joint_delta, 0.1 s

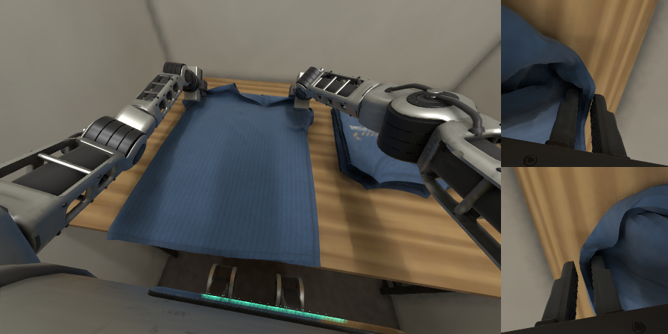R joints 82 0 -105 28 61 -36 -38, 759 -87 39, 76 0 -64, -64 0 -76, 16. L joints 62 17 -28 37 30 -44 -86, 760 297 38, 77 0 -64, 64 0 77, 14. Torso joints 313. Base. Head 8 52. Camera 114 10 399, 61 9 -79, 14 -99 0

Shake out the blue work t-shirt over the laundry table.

R516518498541490483522511 L496509500533496476512513 E500500
